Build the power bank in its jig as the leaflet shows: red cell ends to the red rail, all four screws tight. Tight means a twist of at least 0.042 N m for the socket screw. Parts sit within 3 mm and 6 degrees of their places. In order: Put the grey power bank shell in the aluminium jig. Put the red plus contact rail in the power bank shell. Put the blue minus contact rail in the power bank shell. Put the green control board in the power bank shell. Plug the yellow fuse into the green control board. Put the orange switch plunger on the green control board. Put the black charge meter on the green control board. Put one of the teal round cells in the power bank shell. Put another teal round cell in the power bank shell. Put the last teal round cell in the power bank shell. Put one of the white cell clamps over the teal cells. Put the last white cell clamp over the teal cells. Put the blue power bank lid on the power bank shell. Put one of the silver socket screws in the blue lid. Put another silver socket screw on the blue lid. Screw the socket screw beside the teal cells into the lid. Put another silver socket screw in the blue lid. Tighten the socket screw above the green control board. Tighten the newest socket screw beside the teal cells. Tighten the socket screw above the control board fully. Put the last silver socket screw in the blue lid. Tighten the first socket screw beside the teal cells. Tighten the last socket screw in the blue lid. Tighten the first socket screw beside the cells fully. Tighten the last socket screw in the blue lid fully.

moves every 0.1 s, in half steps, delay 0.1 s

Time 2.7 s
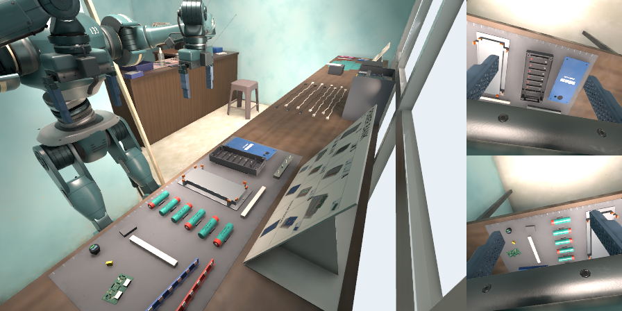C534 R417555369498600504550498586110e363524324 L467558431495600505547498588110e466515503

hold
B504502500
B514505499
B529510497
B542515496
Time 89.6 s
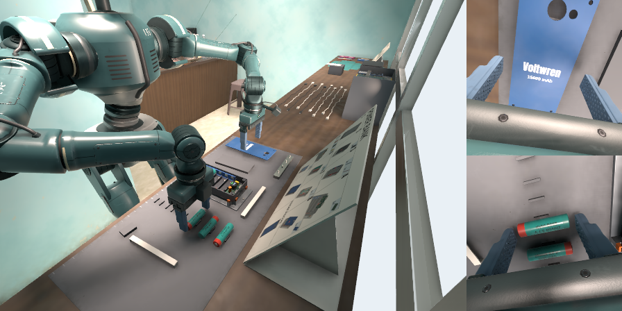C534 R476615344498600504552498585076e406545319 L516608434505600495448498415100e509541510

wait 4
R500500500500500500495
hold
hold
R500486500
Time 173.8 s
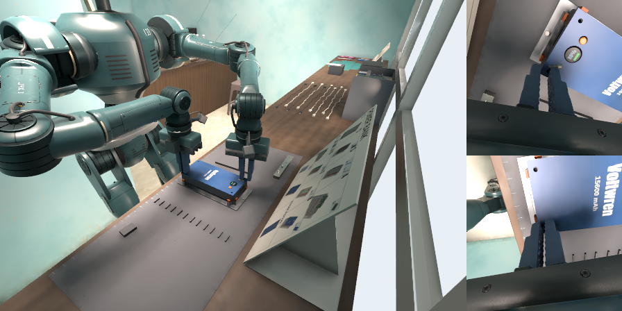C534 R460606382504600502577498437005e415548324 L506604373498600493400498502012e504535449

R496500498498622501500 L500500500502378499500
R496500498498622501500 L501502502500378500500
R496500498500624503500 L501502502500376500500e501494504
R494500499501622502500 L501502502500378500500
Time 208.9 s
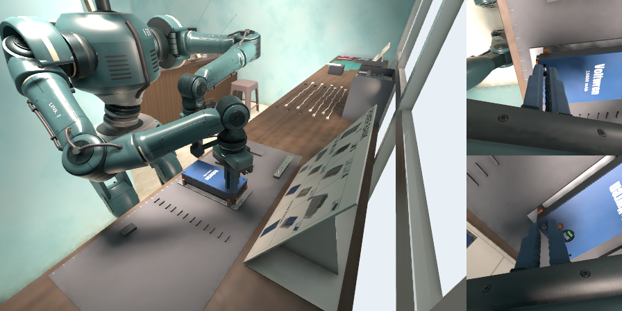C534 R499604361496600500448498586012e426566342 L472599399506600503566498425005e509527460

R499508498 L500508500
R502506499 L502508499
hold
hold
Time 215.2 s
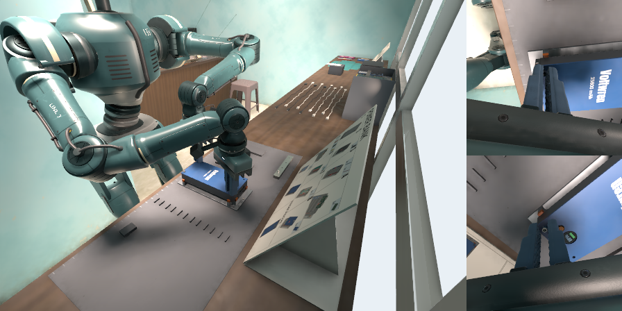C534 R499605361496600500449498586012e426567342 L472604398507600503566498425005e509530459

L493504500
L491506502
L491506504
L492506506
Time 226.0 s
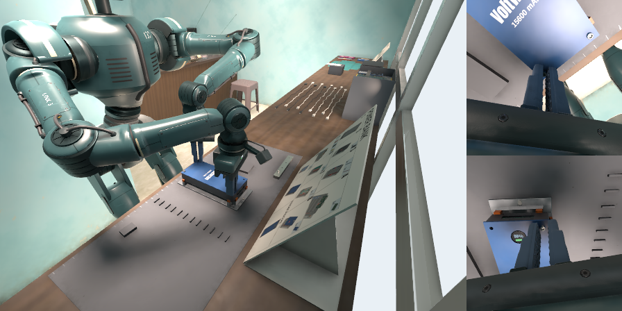C534 R495605362503600497486498401012e427554334 L468604395497600494401498515006e508526458

R502500499500376500500 L501500502500624500500
R500500500500378500500 L503500500500622500500
R498504501500378500500e501496494 L503502500499624498500
R503498500502376499500 L503500500499624498500
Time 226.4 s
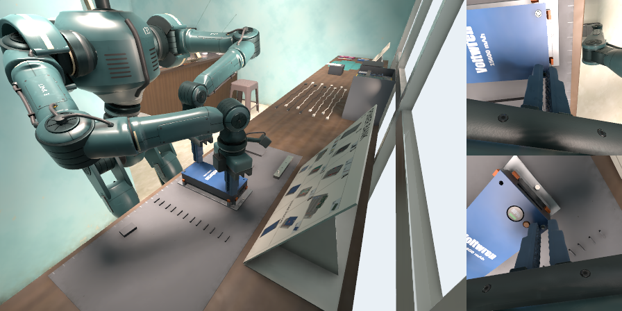C534 R495605360504600500568498427012e427550334 L467604397492600498450498587006e508525457

R501500502501376502500 L503500500500622500500
R502498499500376500500 L503500500500624500500e499490498
R500500500500378500500 L503500500499622498500
R500500500500376500500 L503500498499622498500
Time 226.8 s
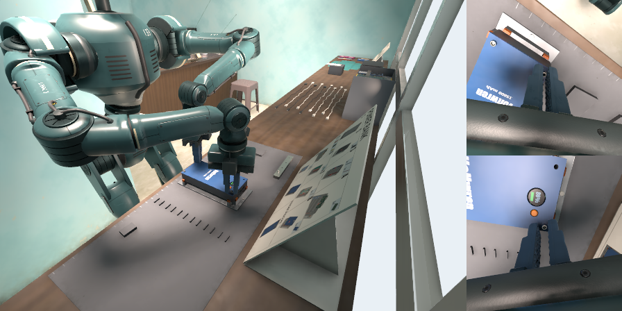C534 R497605359502600504600498507012e427547333 L468604399494600504536498593006e508524457

R500500500500378500500 L503500498500622500500
R500500500500378500500 L503498498500624500500
R500502500500378500500 L502498499499624498500
R500502500500380500500 L502500499499620498500
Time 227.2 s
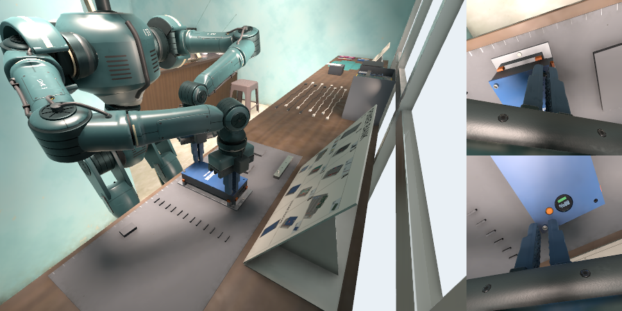C534 R498605359499600504557498582012e428545332 L470604400499600507595498531006e508524457

R500502500500396500500 L502498499499604498500e499492498
R502502499500424500488 L500498497500576500514
R502502499500484500500 L500498497500516500506
R500500500500542500500 L500500500500456500500
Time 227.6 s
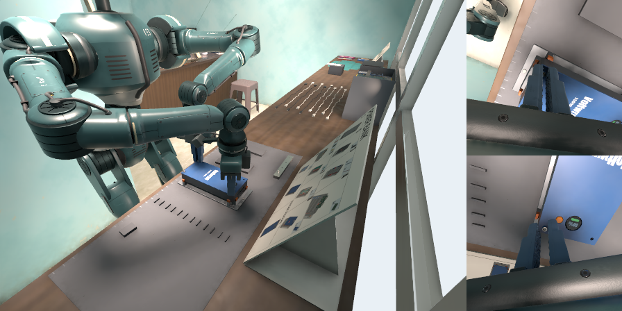C534 R499606360497600502497497600006e428544332 L471604399504600506595498467015e508523457

R499500498498588501500 L501500502500412500500
R499500498500612500500 L501500502500388500500
R499500498500622500500 L500500500500378500500e500498500
R500500500500624500500 L499500498500378500500
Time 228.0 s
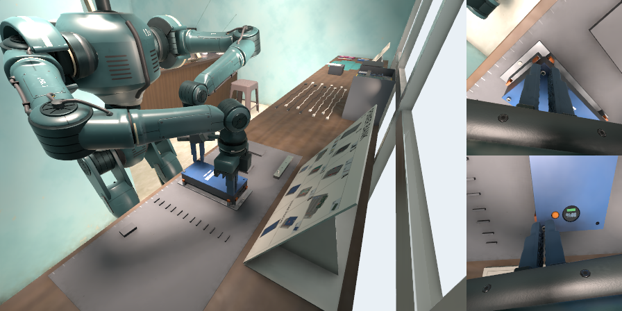C534 R498606359499600504558498582005e428545332 L470604400500600507595498532012e508524457

R497500500500624500500e498518504 L499500498500378500500
R497500500500622500500 L500500500500378500500
R497500500500622500500 L500500500500378500500
R499500498500622500500 L500500500500378500500
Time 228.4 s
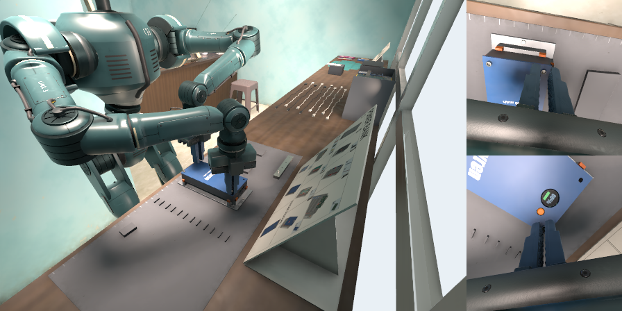C534 R497606359502600503600497507005e427548333 L468604399495600504536498593012e508524457

R499500498500622500500 L500500500500378500500e500502500
R499500498501622502500 L500500500500376500500
R499500498501624502500 L500500500500376500500
R499500498498624501500 L498500501500376500500
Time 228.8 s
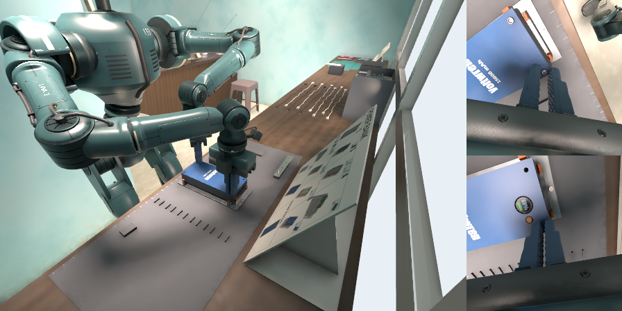C534 R495606361504600501568498427005e427551334 L468604397493600499450498587012e508525457

R499500498498622501500 L498500501500378500500e499498498
R499500498500622500500 L497500500500378500500
R499500498500624500500 L499500498500376500500
R499500498498624501500 L500500500500376500500
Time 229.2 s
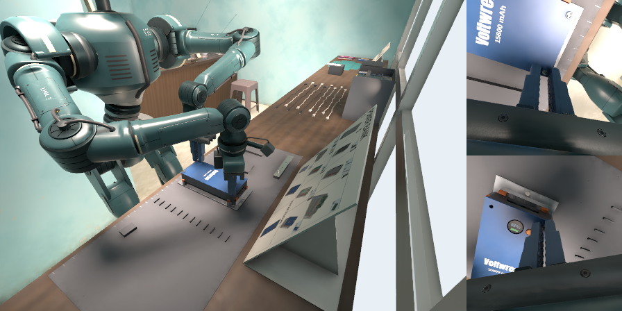C534 R496606362503600498487499401005e427554335 L468604395497600494401498516012e508525457

R499500498498622501500 L500500500500378500500
R499500498500622500500 L500500500500380500500
R499500498500624500500e498524511 L499500498500378500500e500500500
R499498498500624500500 L500500500500376500500
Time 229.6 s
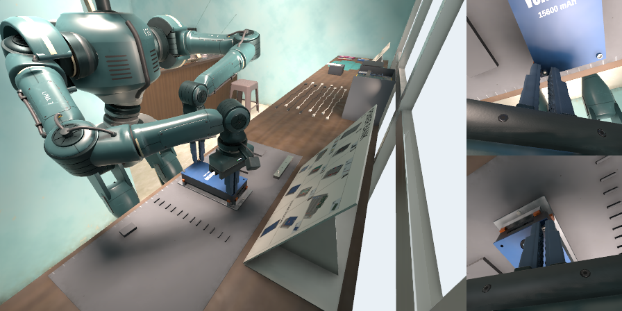C534 R497606363500600497415498448005e427558337 L471604395503600493425498434012e508527458

R499500498498622501500 L500500500500376500500
R499500498498622501500 L500500500502378499500
R500500500500622500500 L500500500500378500500
R500500500500620500500 L499500498500380500500e502504499
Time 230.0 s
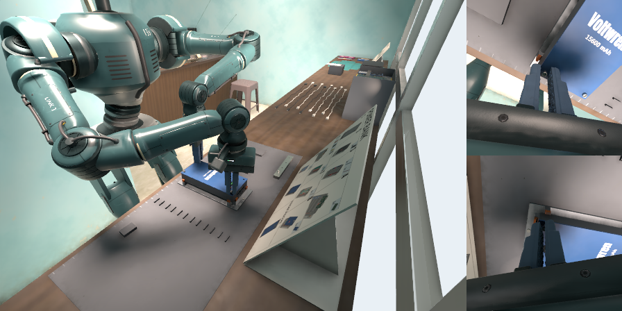C534 R498606362497600497406498533005e426562339 L472604397507600498503498400012e509528458

R500500500500604500500 L500502500500394500500
R500500500500582500500e501520514 L500502500500418500500
R500500500502548499500 L500502500500452500500
L500500500
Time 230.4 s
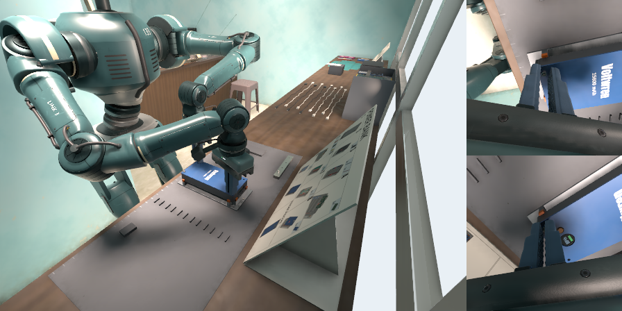C534 R499606361496600500448498585005e426566342 L472604398507600503566497425012e509529459

R501500502500502500500
hold
R501500502500494500514 L500500500500506500488
R500500500500468500507 L500500500500530500500
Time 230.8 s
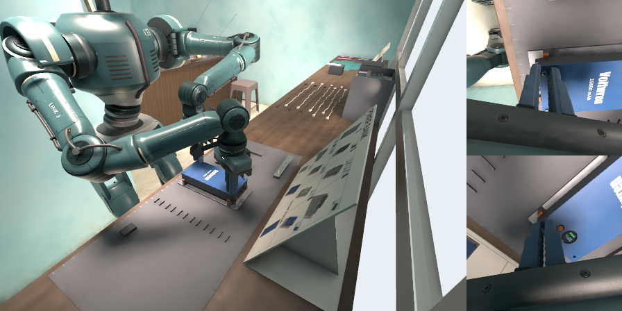C534 R499606361496600500450498587005e426566342 L472604398507600503568498427010e509529459

R500500500500438500500 L500500500500562500500e500492497
R500498500500410500500 L500500500500592500500
R500498500500390500500 L498500501500610500500
R500500500500380500500 L498500501500620500500
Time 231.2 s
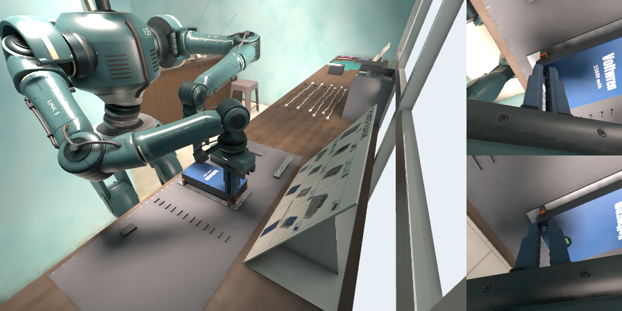C534 R499605362496600498415498552012e426562339 L472604397507600499525498403006e508528458

R500500500500378500500 L498500501500622500500
R500500500500376500500 L500500500500624500500
R500498500500378500500 L501500502500624500500e499488498
R500498500500378500500 L501500502500624500500
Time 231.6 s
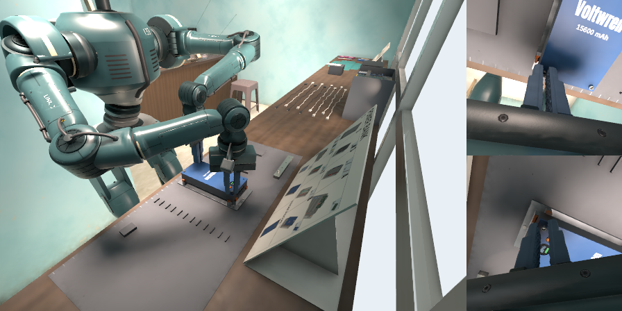C534 R497605363499600496406498467012e427557337 L471604395504600494441498419006e508526458

R498500501500376500500 L500500500500622500500
R501498502500378500500 L500500500500622500500
R500500500500378500500 L500500500500622500500
R502500499500378500500 L502500499500622500500
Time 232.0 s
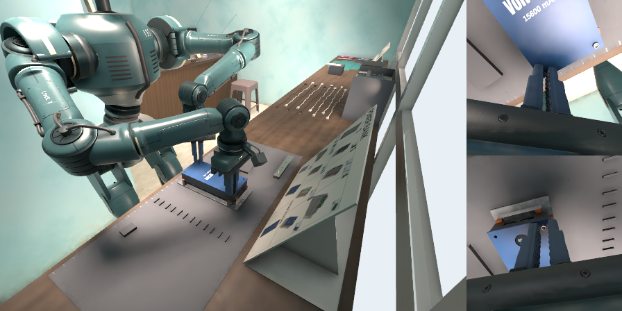C534 R496605363503600496465498406012e427554335 L469604395498600493400498495006e508526458

R500500500501378502500 L503500500500624500500e500492500
R502500499500378500500 L503500500500624500500
R500500500500376500500 L503500500499624498500
R500500500500378500500 L503500500499620498500
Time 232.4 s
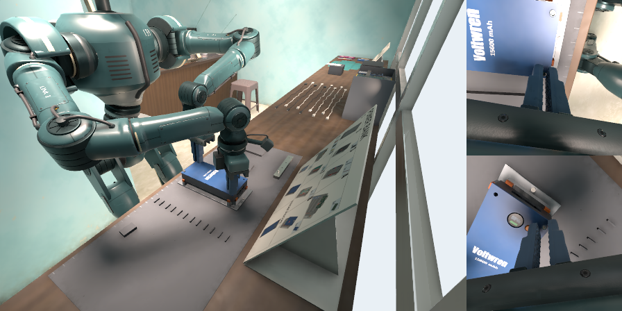C534 R495605361504600500551498414012e427550334 L467604397493600497433498574006e508525457

R501500502500376500500e502494499 L503500500500622500500
R502500499500378500500 L503500500500622500500
R500502500500378500500 L503500500500622500500
R500500500500378500500 L503500500499622498500e499490498
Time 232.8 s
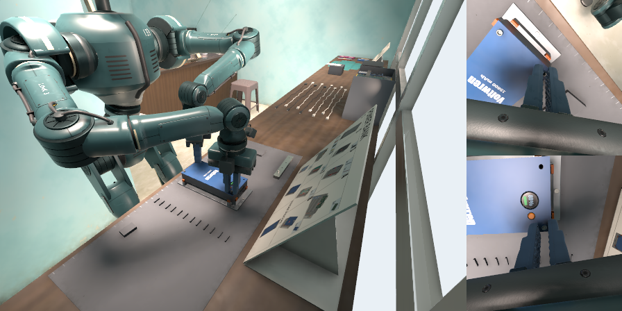C534 R496605359503600503599498485012e428548333 L468604399493600503515498599006e508525458

R500500500500378500500 L503500500499622498500
R500500500500376500500 L502498499500624500500
R500500500500378500500 L502498499502622499500
R500500500498378501500 L502500499499622498500
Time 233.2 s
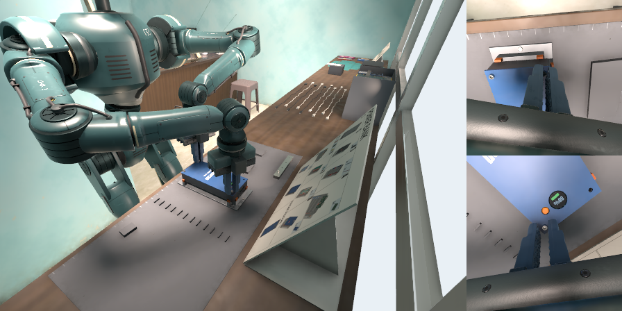C534 R498605359500600504574497567012e428545332 L469604400498600507586498551006e508524457

R500500500498382501500 L502500499499620498500
R500502500500396500500 L502498499500604500500
R502502499500424500488 L502498499500576500514
R499502498500482500500 L502498499500518500506e499492498
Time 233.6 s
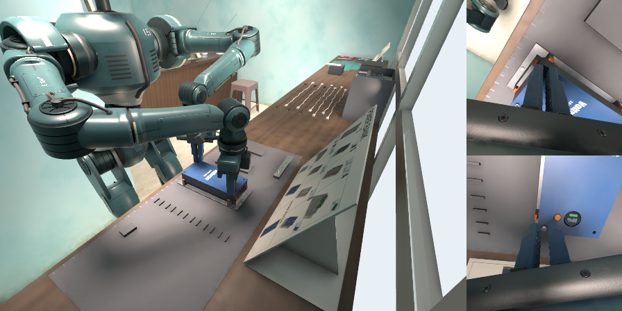C534 R499606360497600502505498600011e428543332 L471604399503600506597498475006e508524457

R500500500500542500500 L500500500500458500500
R500500500501590502500 L500500500500410500500
R500500500501612502500 L498500501500388500500
R500500500500620500500 L498500501500380500500
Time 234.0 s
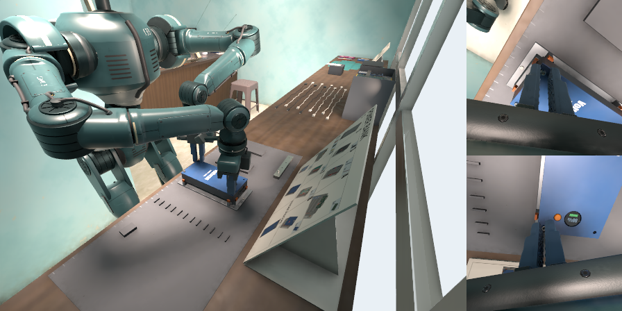C534 R499606360497600504539498592005e428544332 L471604400501600507599498510012e508523457

R499500498499622498500e496518501 L498500501500378500500
R499500498500622500500 L500500500500376500500e499496498
R499500498500624500500 L500500500500376500500
R499502498500624500500 L499500498500378500500
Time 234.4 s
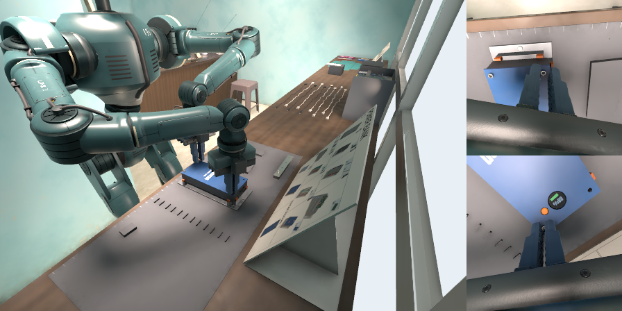C534 R497606359501600504596498528005e428548333 L469604400496600505555498584012e508523457

R499502498500622500500 L499502498500378500500
R500502500500622500500 L500500500500378500500
R500500500500622500500 L498500501500378500500
R501500502500624500500 L500500500500376500500e500498500
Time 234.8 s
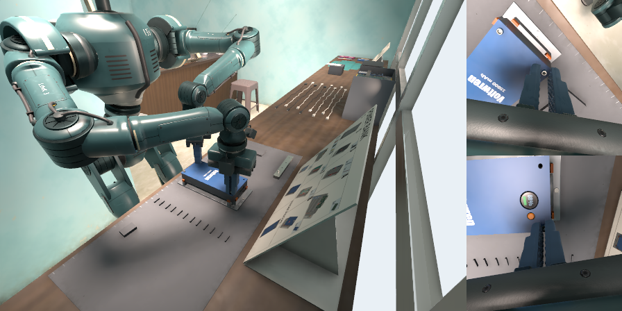C534 R496606360504600501582498444005e427550334 L467604398493600500471498596012e508525457

R501500502500624500500 L500500500500376500500
R501500502500622500500 L502500499500376500500
R502500499500622500500 L500500500500378500500
R502500499500624500500 L500500500500378500500
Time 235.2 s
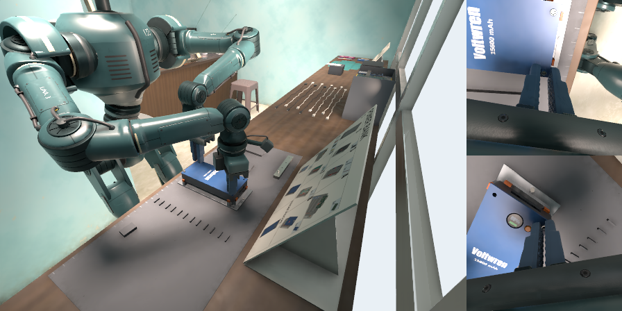C534 R495606362503600498509498400005e427553335 L468604396495600495407498537012e508525457

R502500499500624500500 L500500500500376500500
R499500498500624500500 L500500500500376500500e500498500
R499500498500622500500e497524510 L500500500500378500500
R500500500498622501500 L500500500500378500500
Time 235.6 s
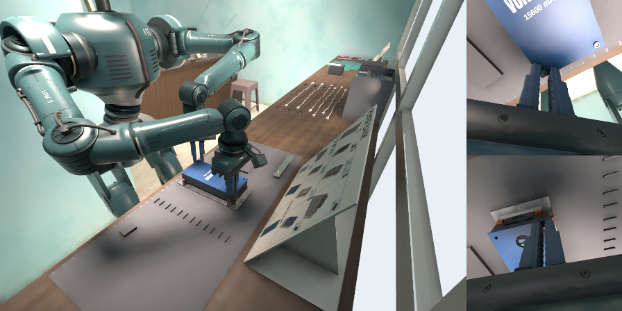C534 R497605363501600497428498431005e427556336 L470604395501600493412498452012e508526458

R498502501498622501500 L501500502500378500500
R500500500500624500500 L502498499500376500500
R500500500500624500500 L499500498502376499500e499500498
R500500500500622500500 L499500498502378499500
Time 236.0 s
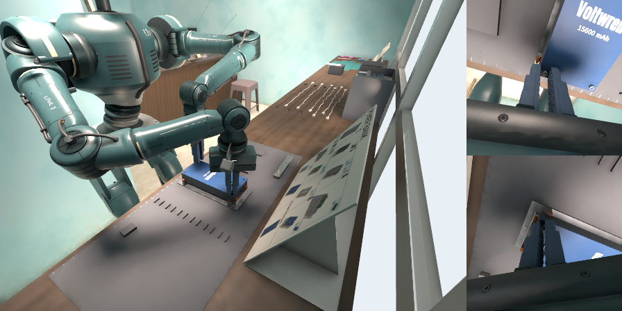C534 R498606363498600497401498512005e427561339 L472604396506600496482498402012e508527458

R500500500500618500500 L500502500500380500500
R500500500500602500500 L500502500500396500500
R500500500500582500500 L500500500500418500500
R500500500500548500500 L500500500500454500500
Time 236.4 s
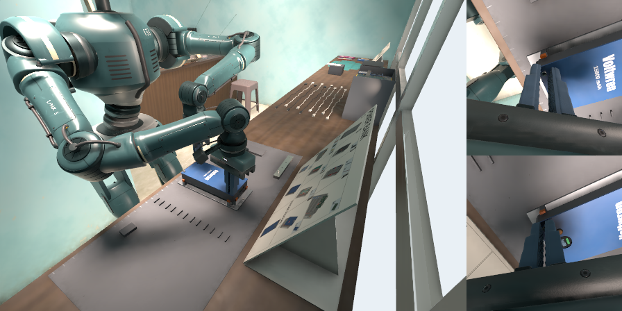C534 R499606362496600500439498579005e426565341 L472604398507600502558498418012e509528458

R500500500500518500500
L500500500500498500500
L500500500
R500500500500494500514 L500500500500504500488
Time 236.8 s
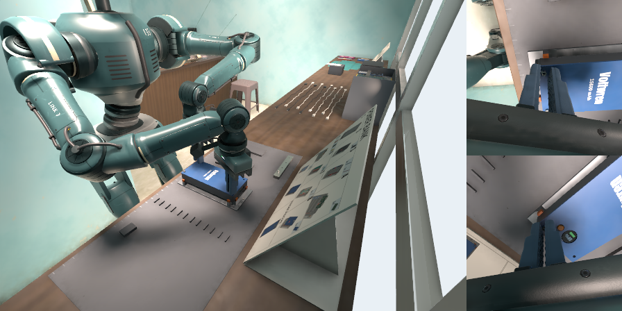C534 R499606361496600500451498587005e426565341 L472604398506600503568498427012e509529459

R500500500500470500507 L500500500500530500500
R500500500500438500500 L500500500500562500500e500492497
R500498500500408500500e501486492 L500500500500592500500
R500498500500388500500 L500500500500612500500
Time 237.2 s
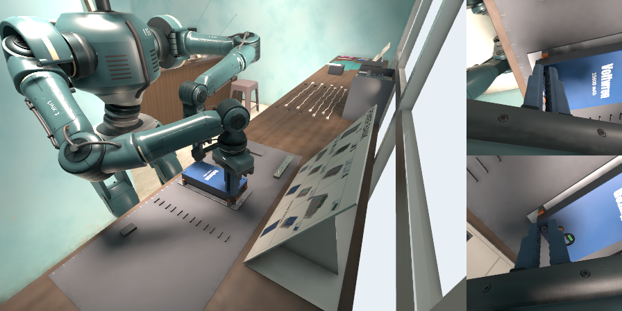C534 R499605362496600499427498568012e426563340 L472604398507600501544498410005e508527458

R500500500500380500500 L501500502500620500500
R500500500500378500500 L501500502500622500500
R501500502500376500500 L498500501500624500500e500490500
R500500500500378500500 L498500501500622500500
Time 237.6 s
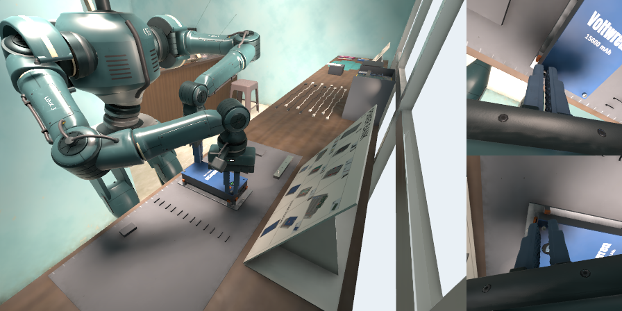C534 R498605363498600496401498489012e427559337 L472604396505600495460498408005e508526458

R500500500500378500500 L498500501500622500500
R500498500500376500500 L498500501500624500500
R500500500500376500500 L500500503500624500500e500492500
R500500500500378500500 L500500503500622500500
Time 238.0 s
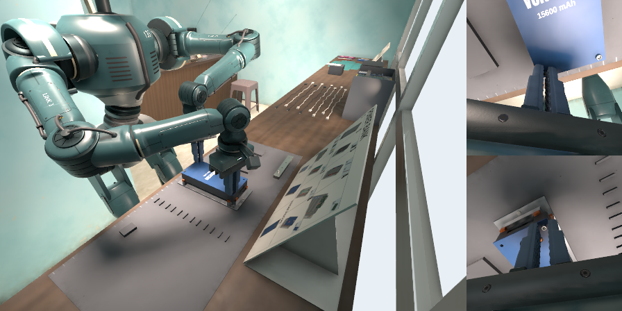C534 R496605363502600496446498416012e427555335 L469604395500600493404498473005e508526458

R500500500500378500500 L501500502500622500500
R501500502500376500500 L501500502502624499500
R500500500500376500500 L501500502502624499500
R500500500501376502500 L501500502500622500500e499492498
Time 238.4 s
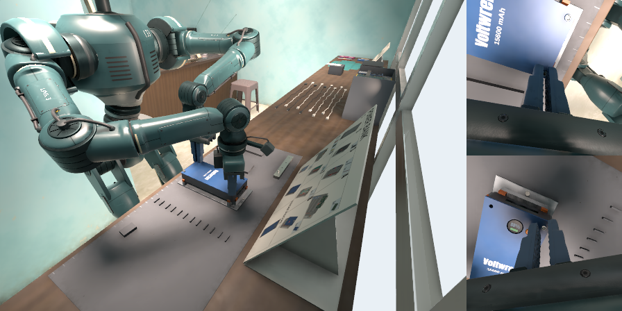C534 R495605361504600499531498405012e427551334 L468604396495600496418498558005e508525457

R500500500500378500500 L501500502500620500500
R501500502500378500500 L503500500500622500500
R500500500500378500500 L503500500502622499500
R500500500500378500500 L503500500500622500500
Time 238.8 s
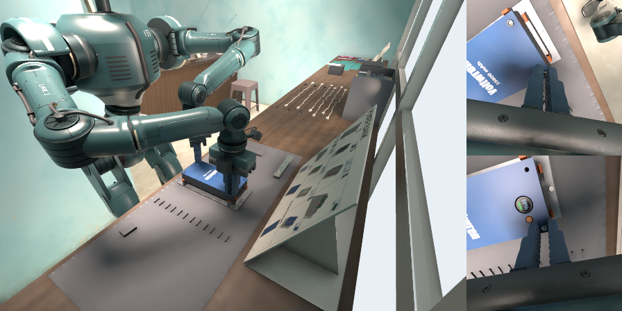C534 R496605360503600502593498464012e428548333 L467604398493600501492498600005e508524457

R500500500500378500500 L502500499500622500500e500490500
R500500500500378500500 L502500499500622500500
R502500499500376500500 L502500499499622498500
R502502499500376500500 L502500499499622498500
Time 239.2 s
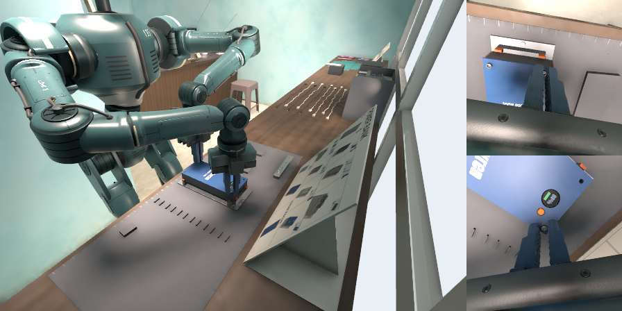C534 R498606359501600504587498550012e428545332 L469604400496600507572498569005e508523457

R500500500500378500500 L502500499500622500500
R499502498500382500500 L502500499500620500500
R499502498500396500500 L502500499500604500500
R499502498498418501500 L502498499499582498500e500494500
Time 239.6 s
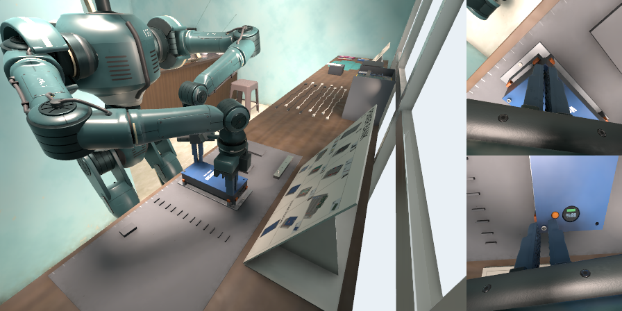C534 R499606360498600503518497598012e428544332 L471604400502600507599498490005e508524457

R500500500498452501500 L502498499499548498500
hold
L500500500500502500500
hold
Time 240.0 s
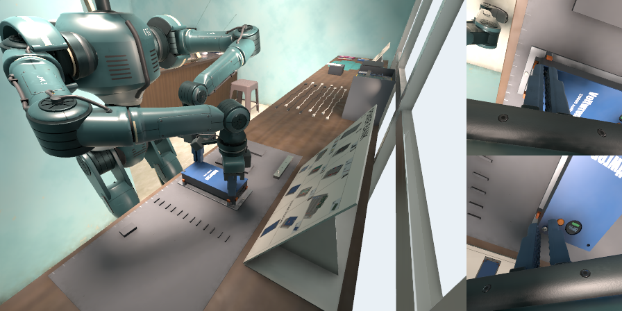C534 R499606360496600501489498599012e428543332 L472604399505600505592498461005e508523457

hold
R500500500500530500488 L500498500500470500514
R498500501500562500500e498512501 L502498499500436500507
R498502501500592500500 L500500500500406500500
R500502500500608500500 L500502500500388500500e500496500
